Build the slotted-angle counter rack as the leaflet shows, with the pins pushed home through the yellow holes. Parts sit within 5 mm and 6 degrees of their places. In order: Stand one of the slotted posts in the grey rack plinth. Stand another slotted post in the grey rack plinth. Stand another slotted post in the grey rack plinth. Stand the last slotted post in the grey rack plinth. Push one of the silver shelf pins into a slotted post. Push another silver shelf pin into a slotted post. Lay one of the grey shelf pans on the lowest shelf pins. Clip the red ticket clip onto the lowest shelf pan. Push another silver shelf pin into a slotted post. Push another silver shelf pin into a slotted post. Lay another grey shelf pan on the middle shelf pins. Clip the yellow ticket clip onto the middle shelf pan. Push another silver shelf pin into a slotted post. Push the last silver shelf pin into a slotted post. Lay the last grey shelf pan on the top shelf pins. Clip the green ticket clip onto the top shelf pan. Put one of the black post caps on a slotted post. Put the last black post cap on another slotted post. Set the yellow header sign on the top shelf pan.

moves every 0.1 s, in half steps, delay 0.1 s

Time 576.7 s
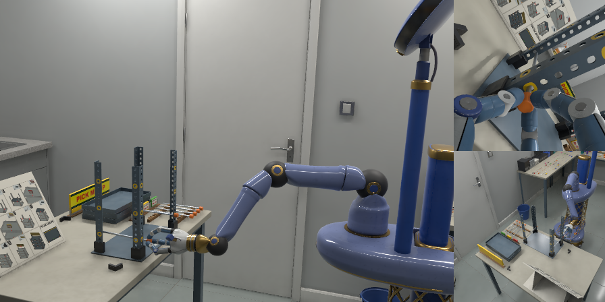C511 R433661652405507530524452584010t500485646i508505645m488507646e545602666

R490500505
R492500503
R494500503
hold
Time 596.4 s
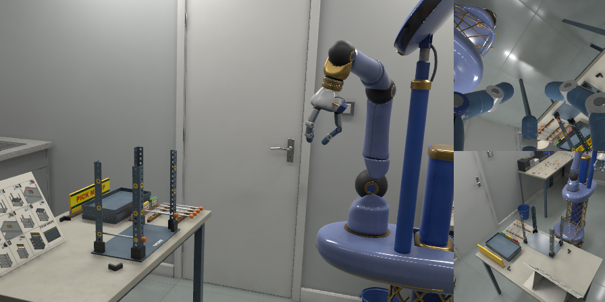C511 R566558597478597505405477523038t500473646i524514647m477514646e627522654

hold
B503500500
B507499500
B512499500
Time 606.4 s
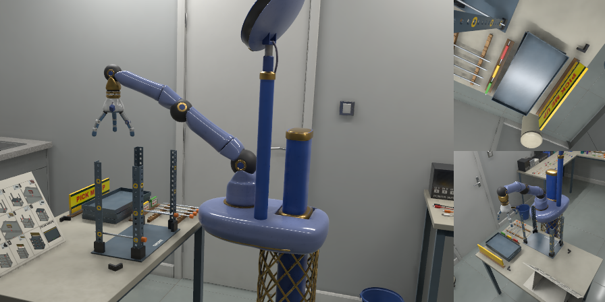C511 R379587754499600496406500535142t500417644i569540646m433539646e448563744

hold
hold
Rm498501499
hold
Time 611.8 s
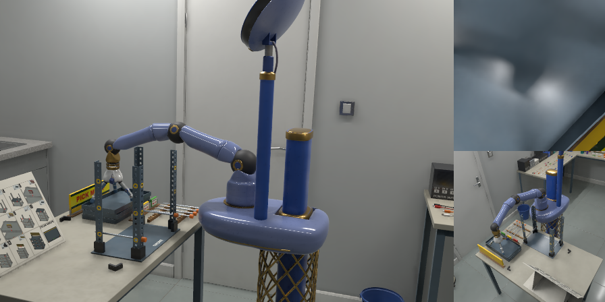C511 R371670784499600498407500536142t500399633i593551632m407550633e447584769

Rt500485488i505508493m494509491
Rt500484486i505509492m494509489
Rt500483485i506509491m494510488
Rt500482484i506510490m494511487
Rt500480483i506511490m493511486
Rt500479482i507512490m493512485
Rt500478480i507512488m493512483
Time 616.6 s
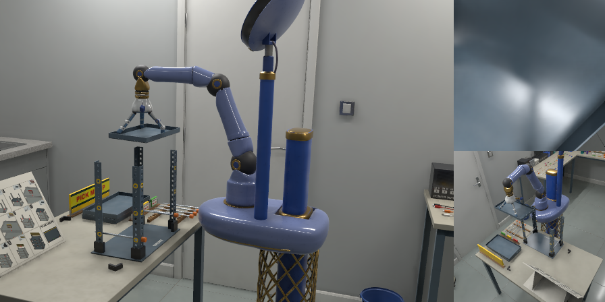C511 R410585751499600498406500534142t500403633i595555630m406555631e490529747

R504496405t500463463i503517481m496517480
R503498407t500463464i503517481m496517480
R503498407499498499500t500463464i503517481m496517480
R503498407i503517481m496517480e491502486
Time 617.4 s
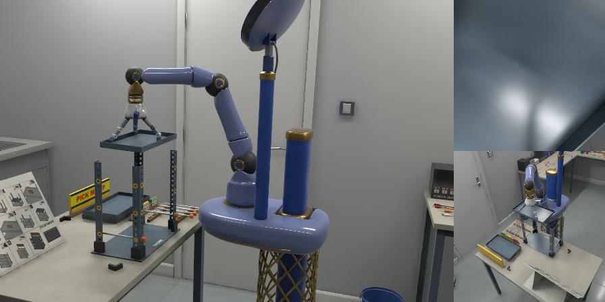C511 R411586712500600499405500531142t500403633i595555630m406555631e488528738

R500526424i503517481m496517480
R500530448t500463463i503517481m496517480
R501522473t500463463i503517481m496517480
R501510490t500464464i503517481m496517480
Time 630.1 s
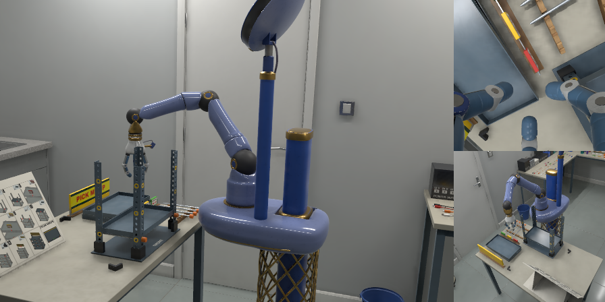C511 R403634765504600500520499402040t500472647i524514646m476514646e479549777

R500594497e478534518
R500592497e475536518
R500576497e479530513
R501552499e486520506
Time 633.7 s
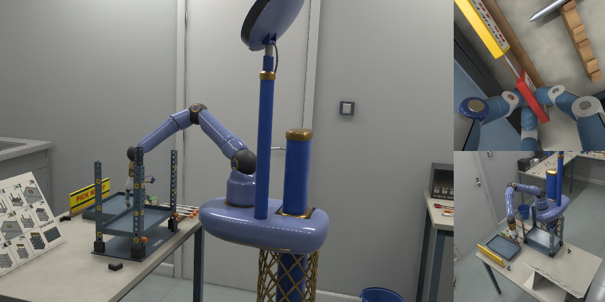C511 R403672764502600501520500402012t500488648i514508647m488507647e467564783

Rt500507498m506497499
Rm506497499
Rt500504498m504499499
R503496497t500515491i484490491m516492489
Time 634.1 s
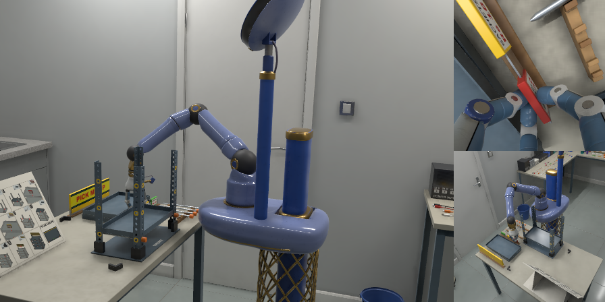C511 R402672764502600501520500402007t500491648i515509647m492503648e467564783

R503492497t500526483i471483479m528485476
R504484498t500532476i464479468m535481465
R503476500m533482467
R503472500
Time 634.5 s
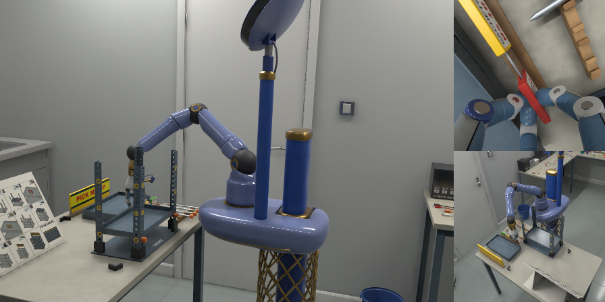C511 R402670764502600501520500402002t500494646i513509646m495502645e468562782

R503472500i466478470
R500478500t500525482i472480477m528486475
R500482500t500522486i476482482m525488480
R500488500
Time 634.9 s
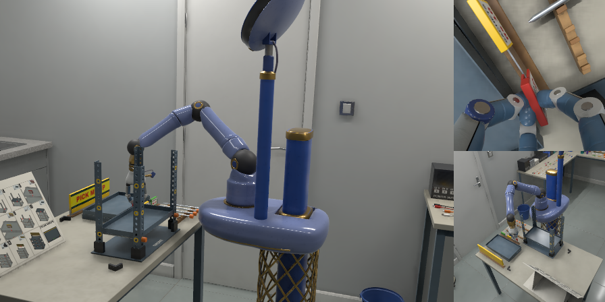C511 R403664764502600501520500402002t500494646i512510645m494501645e470560782

hold
hold
hold
R500478500e507496504
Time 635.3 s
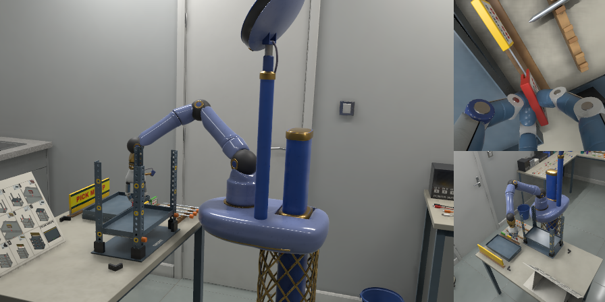C511 R403663764503600501520500402002t500493646i512509646m494501645e470560781

R499454501
R500428503
R501410501
R501402501t500525483i472481478m528486476
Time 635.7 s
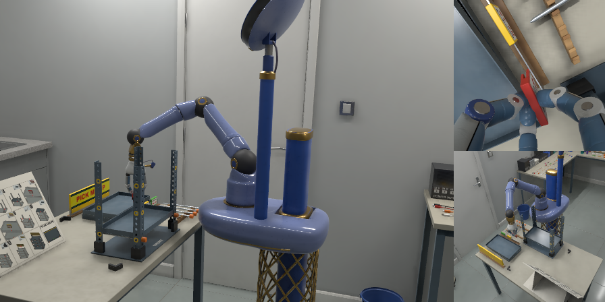C511 R403649764502600501520500402002t500493646i512509646m494501645e475554780

R500400500t500528480i469479474m530484472
R501402499t500530477i467478470m533483468
R503404500e519478485
R501404501
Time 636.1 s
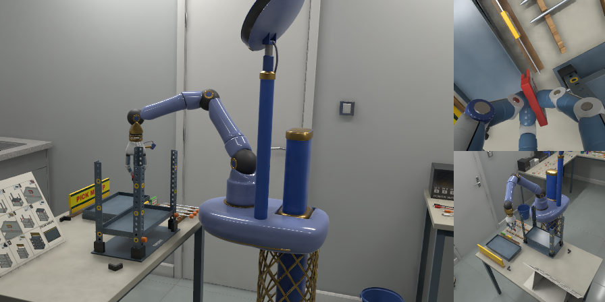C511 R403627764502600501520500402002t500494646i511510645m494501645e481546776

R499402501
R499400499
R501402499
R504404493
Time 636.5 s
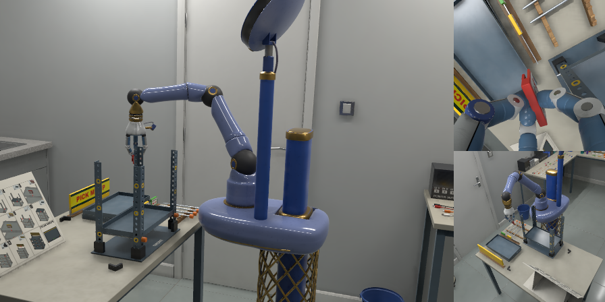C511 R403605764502600501520500402002t500494646i511510645m494501645e483542771

R504404484
R508404477
R512410470499498499500
R520434450499496499500e502486477
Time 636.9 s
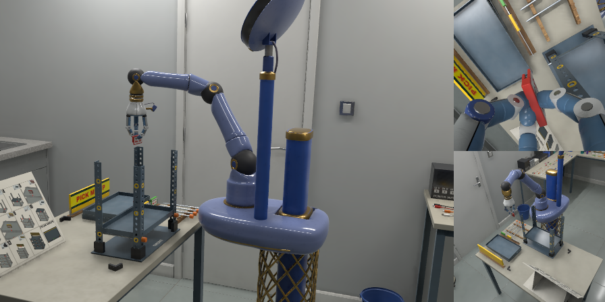C511 R405584759502600500521500402002t500494646i511510645m494501645e483538765

R526460426499494499500i468477471
R528482411499492499500
R528496406499490499500
R528500406497490500500
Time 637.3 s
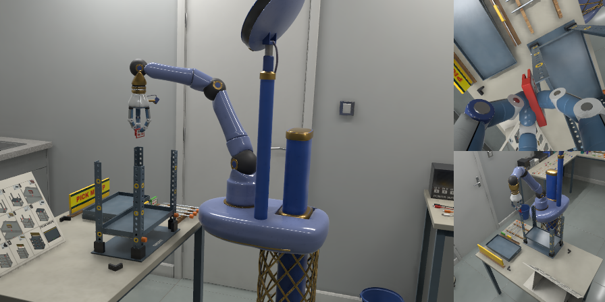C511 R410579743502600500525499403001t500494646i511510645m494501645e486535760

R529502407497492500500
R534508408497494500500
R537518411497494500500
R541526418e520486478
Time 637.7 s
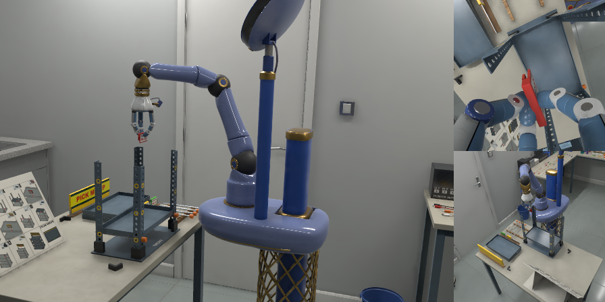C511 R419581721502600499532499405001t500494646i511510645m494501645e492529751

R541534424
R541540424
R541544424
R539556432
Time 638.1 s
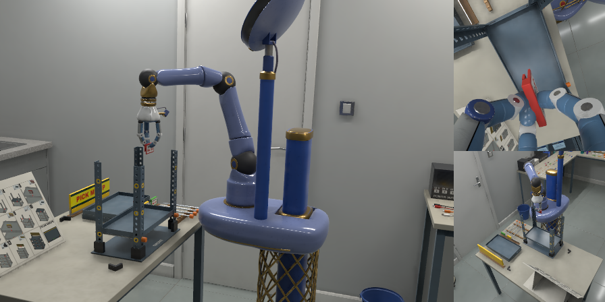C511 R427589706502600499532498405001t500494646i511510645m494501645e496527747

R534570447
R526582464
R520590478
R519594485
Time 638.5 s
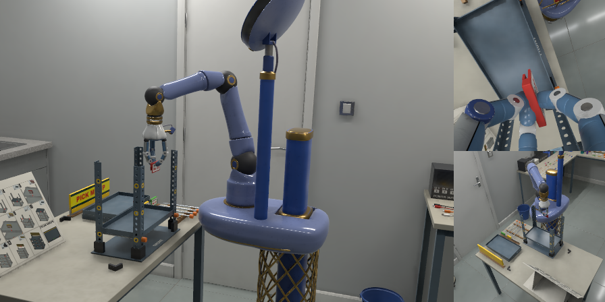C511 R434608695502600499532498405001t500494646i510510645m494501645e496526743

R518594487
R512592490
R508594494
R506596497
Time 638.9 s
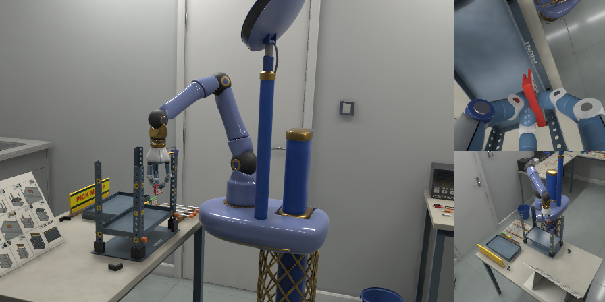C511 R438629693503600499532498405001t500494646i510510645m494501645e488529744

R501594499
R500576500
R501554501
R501528501
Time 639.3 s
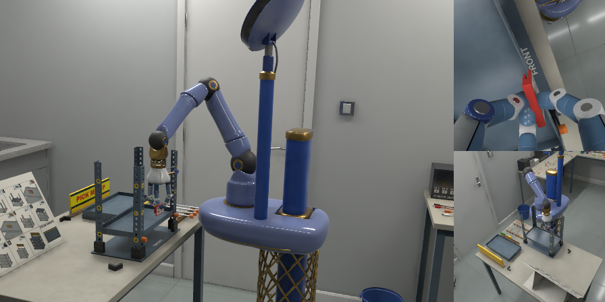C511 R438646692503600498532498405001t500494646i510510645m494501645e478534744

hold
R500500500t500528480i471477474m531485471
Rt500522485i477481481m525488479
R500500500500498500500t500522486i478481482m525488480
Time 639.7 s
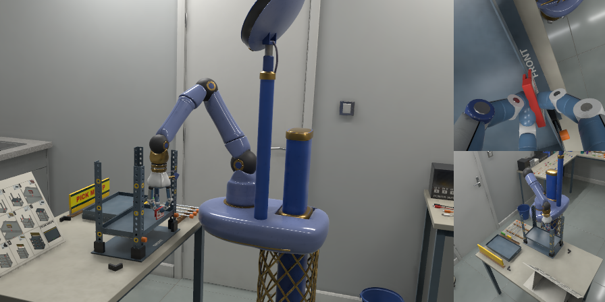C511 R438647692502600498532498405002t500494646i510510645m494501645e478534743

R501504501500488503500
R503508503500480506500
R501510501500486503500
R500512500
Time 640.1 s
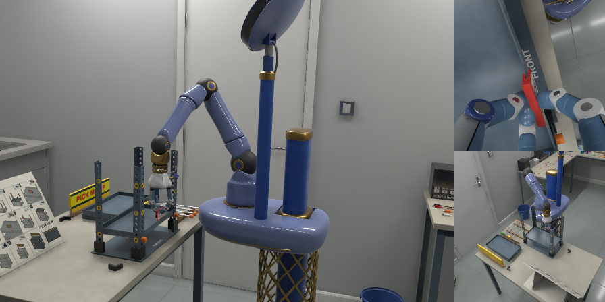C511 R438649693500600498541499409002t500494646i510510645m494501645e477534744

R499512501
R499510501
R497506500
R497504500
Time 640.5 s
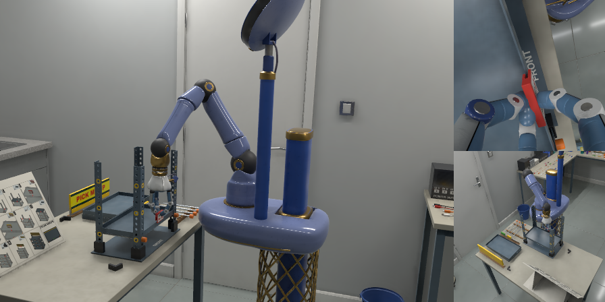C511 R438651693501600498541498409002t500494646i510510645m494501645e476535744

R497502500
R499500501
Re499504507
hold
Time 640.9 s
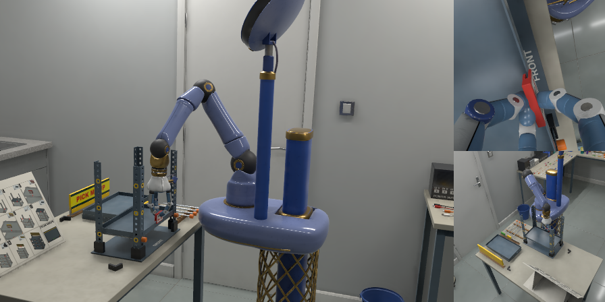C511 R438652693500600499541498409002t500494646i510510645m494501645e475536744

hold
hold
R500502500
R499504501500502500500
R499506499
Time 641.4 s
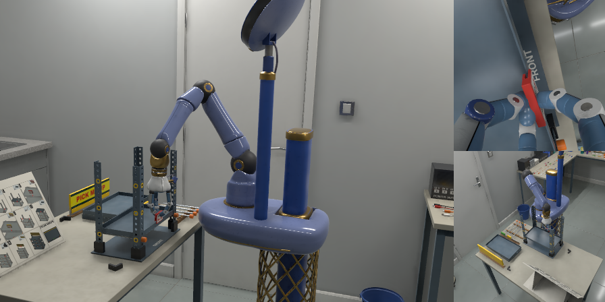C511 R437652693500600498541498409002t500494646i510510645m494501645e475536744

R499506499
R500508500
R501508501
R500508500
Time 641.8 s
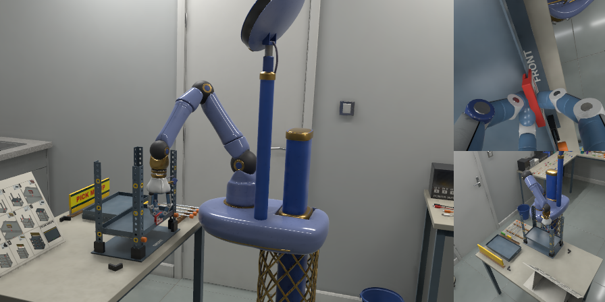C511 R437654693500600498541498409002t500494646i510510645m494501645e473537744

R500508500
R499506501
R497506503
hold
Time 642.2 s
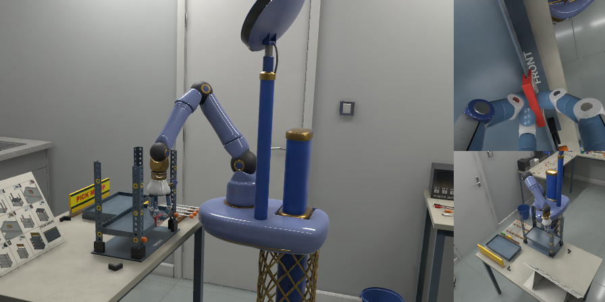C511 R437655693500600498541498409002t500494646i510510645m494501645e472538744

R497504500
hold
R500502500t500524484i476481480m527487478
R500504500t500526481i473479476m529486474
Rt500529479i470477473m532484470
Rt500530478i469477471m533484468
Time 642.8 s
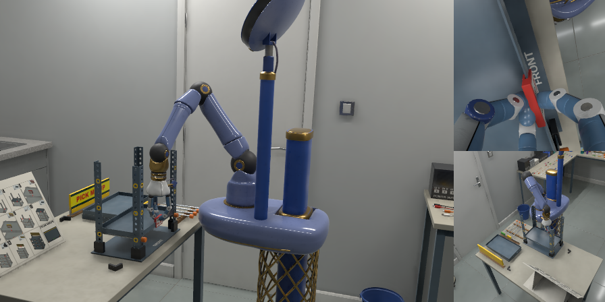C511 R437656693500600498541498409001t500494646i510510645m494501645e472538744

hold
Rt500523484i475482480m527487478
R500502500t500508496i491493495m510495494
R500500500t500499500i501500500m499500500
Rt500499500i501500500m499501500
R501500499t500499500i501500500m499501500
Rt500499499i501500500m499501500
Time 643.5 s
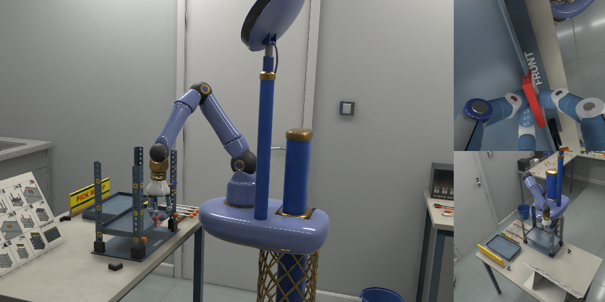C511 R437656693500600498541498409007t500491647i512512646m491501646e472538744

Rt500494499i505501500m495504500
R500498500t500488499i512504500m489509500
R500494500t500483500i519506500m482514500
R501486501t500485501i515506501m485511501
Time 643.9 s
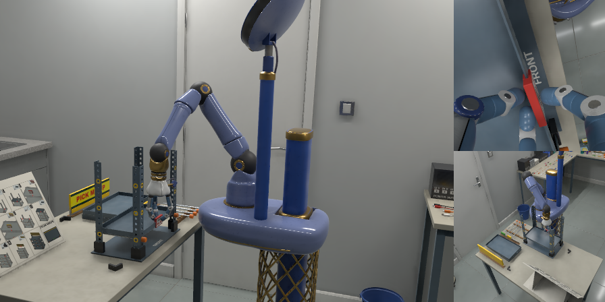C511 R437655693500600498541498409028t500480646i522515646m483509645e472538744

R501480501t500490500i507503501m491506501
R503470500i500500501
R504462498i497498500
R507460496i497497500
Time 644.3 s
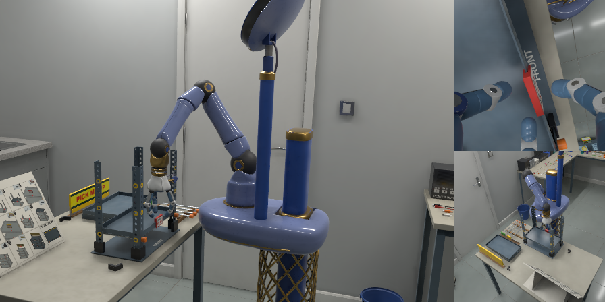C511 R438649693500600498541499409046t500470646i529517647m474515646e477535744

R508466497
R506480500
Ri499500500
hold
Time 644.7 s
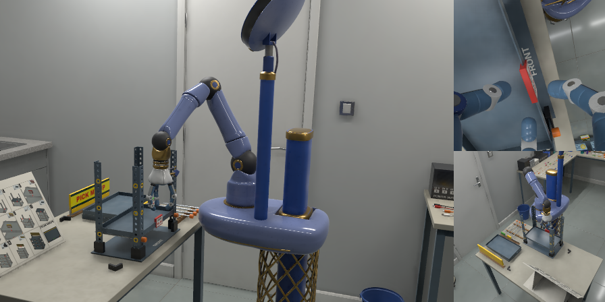C511 R439644693500600499541499409044t500470646i527515647m474515646e481533744

hold
hold
B497500500
B490502500
